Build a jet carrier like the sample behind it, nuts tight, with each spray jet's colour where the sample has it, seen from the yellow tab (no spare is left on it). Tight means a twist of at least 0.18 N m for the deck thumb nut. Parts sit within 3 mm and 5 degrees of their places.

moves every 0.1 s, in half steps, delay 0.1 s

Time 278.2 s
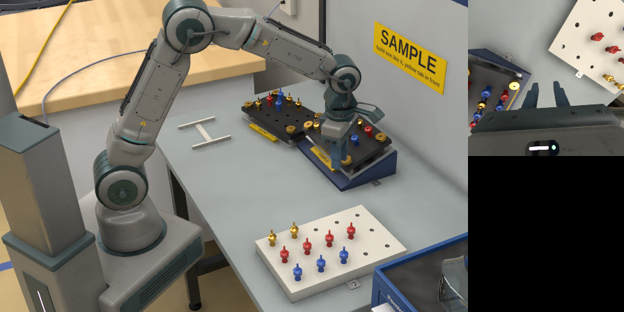C533 R545711559500600500450500413029e467612550

R510522369
R503528374
R500534388
R497536419500502500500
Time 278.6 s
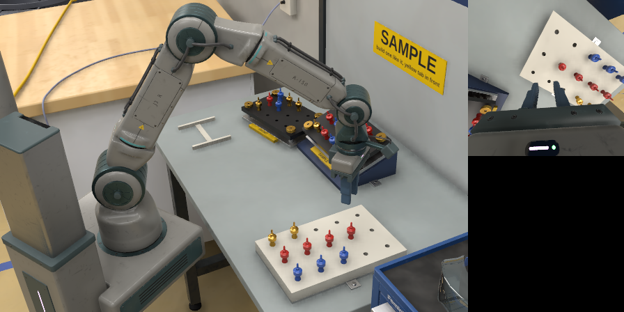C533 R546716532500600500450500413029e470613542

R500536452
R499522481
hold
hold
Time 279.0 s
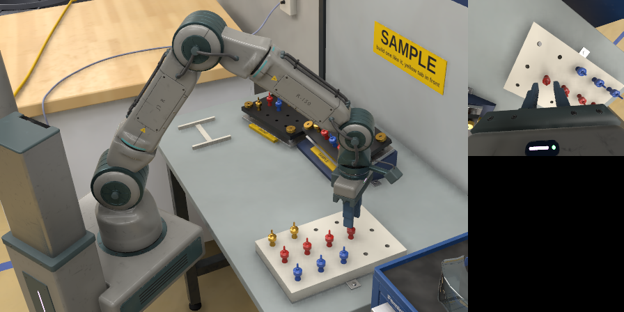C533 R546722523500600500449500414029e473616537

hold
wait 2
R502510499
R501522497
R501534497
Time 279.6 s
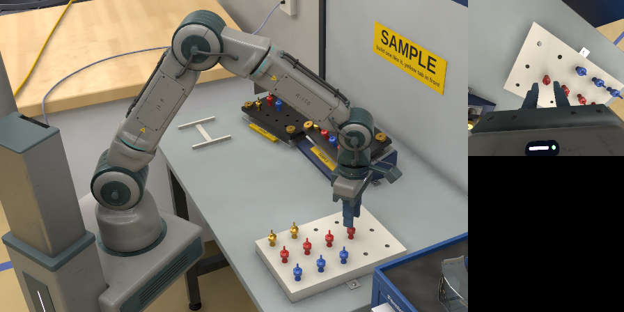C533 R546722523500600500449500414029e474616537

R499538498e517512489
R500534500
R499526498
hold
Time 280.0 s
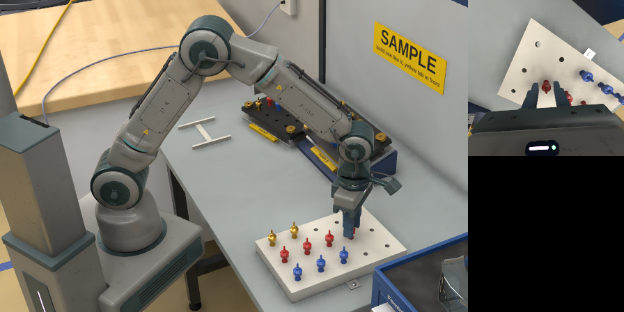C533 R546730523500600500449500414029e477618536

R500504500
hold
R500500500500500500471
hold
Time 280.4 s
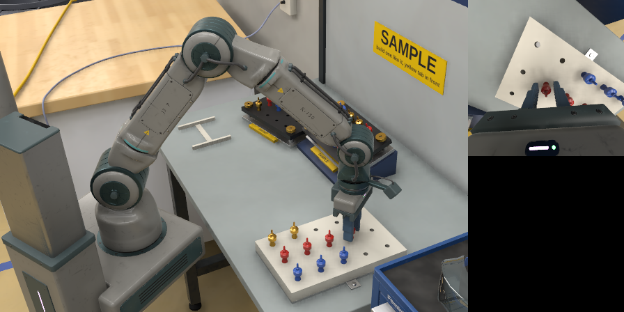C533 R546731523500600500449500414029e478619536

R500500500
hold
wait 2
R500478500
R499454503
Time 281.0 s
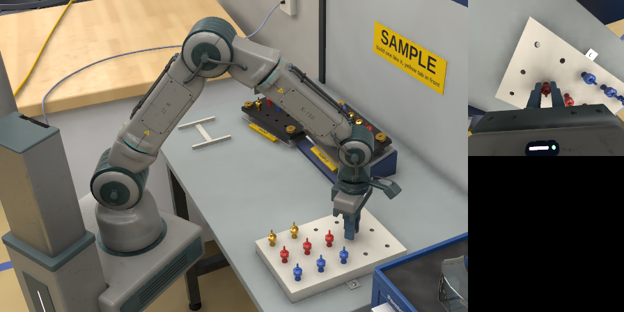C533 R546731523500600500449500414017e478619536

R497436510
R492436523
R482446557
R472458591500498500500
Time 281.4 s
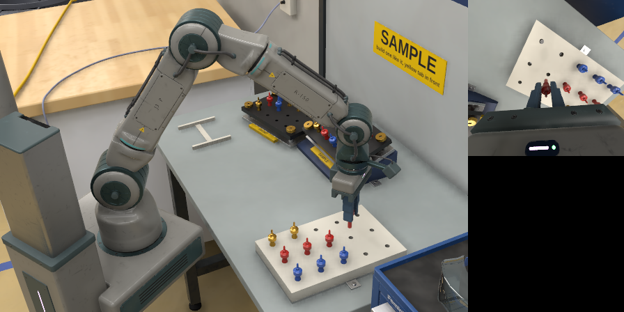C533 R545719526500600500449500414017e472614537

R466470617
R465478626
R464486629
R461490628
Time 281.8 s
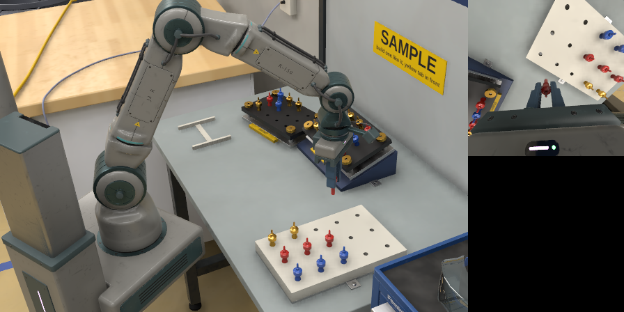C533 R538713550500600500450500413017e463609545

R461492628501498502500
R462492630
R464494629
R464496629
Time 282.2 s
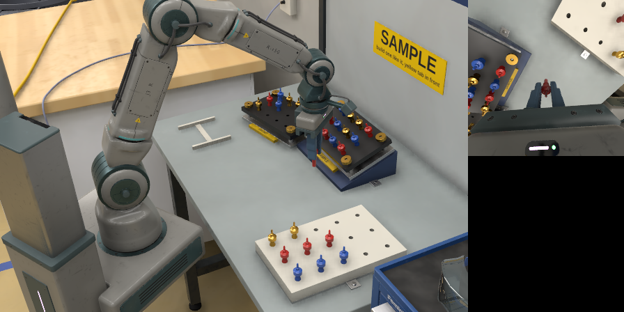C533 R531711574500600500451500413017e458608553

R464500629
R464500629500498500500
R462502630
R462502630
